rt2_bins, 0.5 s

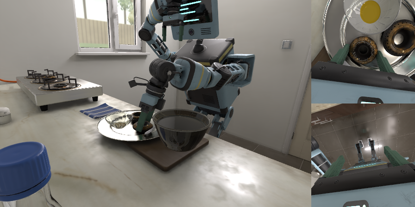R 364 -28 363, 0 0 -100, 0 -100 0, 110. L 762 204 39, 24 -18 -95, -86 -50 -12, 74. Camera 1132 652 299, -66 -69 -29, -73 69 2

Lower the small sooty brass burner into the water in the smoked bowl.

0 128 128 128 128 128 128 0 124 132 149 128 128 128 106
